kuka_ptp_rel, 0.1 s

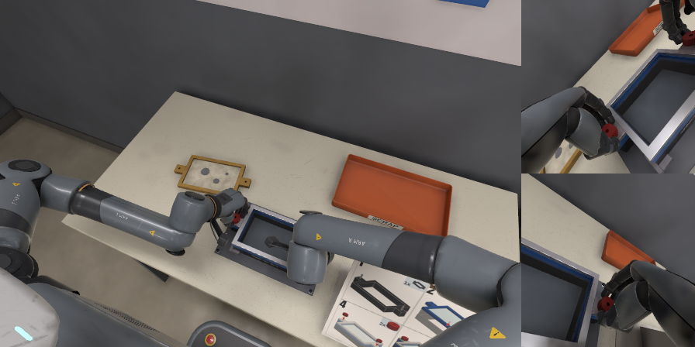R joints 95 66 -117 127 -139 63 -64, 442 -173 943, 0 0 -100, 96 -26 0, 21, tips 16 27 124, 25 64 125, 6 65 125, -13 40 66. L joints 44 60 -81 132 14 -68 81, 445 61 942, 0 1 -100, -96 27 0, 21, tips 17 -27 124, 25 -64 125, 6 -65 125, -13 -40 67. Torso joints 747. Base. Camera 156 -164 1699, 50 24 -83, 39 -92 -3

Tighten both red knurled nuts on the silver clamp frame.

R: PTP_REL {A1 -2.04, A2 -2.49, A3 2.68, A4 -3.02, A5 4.90, A6 5.96, A7 7.21}
R: GRIP(6.4)
R: SET_thumb({thumb_x 0.6, thumb_y 8.8, thumb_z -1.5})
R: SET_index({index_x 0.5, index_y -3.4, index_z -1.8})
R: SET_middle({middle_x 0.0, middle_y -3.2, middle_z -1.8})
R: SET_ring({ring_x 0.0, ring_y 0.0, ring_z -1.1})
L: PTP_REL {A1 3.64, A2 2.26, A3 -1.84, A4 -0.57, A5 7.39, A6 8.32, A7 -12.17}
L: GRIP(6.7)
L: SET_thumb({thumb_x 0.0, thumb_y -8.2, thumb_z -0.7})
L: SET_index({index_x -0.2, index_y -1.0, index_z -1.0})
L: SET_middle({middle_x 0.0, middle_y -1.4, middle_z -0.9})
L: SET_ring({ring_x 0.0, ring_y 0.0, ring_z -1.1})
